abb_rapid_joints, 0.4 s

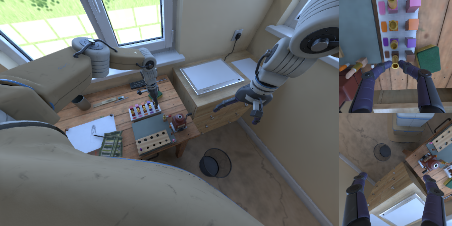R joints 109 11 -100 93 -83 17 81, 390 -124 298, 0 0 -100, 0 100 0, 126, tips 0 -74 146, 0 74 147. L joints 80 23 -109 57 -63 4 -10, 476 286 83, 3 -2 -100, 73 69 1, 11, tips 0 13 146, 0 -14 147. Torso joints 569. Base. Camera 84 27 675, 50 20 -84, 37 -93 0
T_ROB_R: MoveAbsJ [108.5,11.3,-100.0,92.9,-82.7,17.2,81.2], vmax, fine, tool0;
T_ROB_R: g_MoveTo 126.1;
T_ROB_R: Set_thumb [0.0,-74.4,146.1];
T_ROB_R: Set_index [0.0,73.6,146.7];
T_ROB_L: MoveAbsJ [79.9,22.8,-109.1,56.9,-62.9,3.9,-9.9], vmax, fine, tool0;
T_ROB_L: g_MoveTo 10.9;
T_ROB_L: Set_thumb [0.0,13.4,145.9];
T_ROB_L: Set_index [0.0,-14.1,146.8];
Set_torso [569.1];
Set_base [0.0,0.0,0.0];

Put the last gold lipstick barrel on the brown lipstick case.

T_ROB_R: MoveAbsJ [108.5,11.2,-100.1,92.8,-82.7,17.2,81.1], vmax, fine, tool0;
T_ROB_L: MoveAbsJ [79.0,28.9,-106.8,64.5,-58.9,1.2,-9.5], vmax, fine, tool0;
T_ROB_L: g_MoveTo 0.0;
T_ROB_L: Set_thumb [0.0,8.4,144.2];
T_ROB_L: Set_index [0.0,-7.1,144.4];
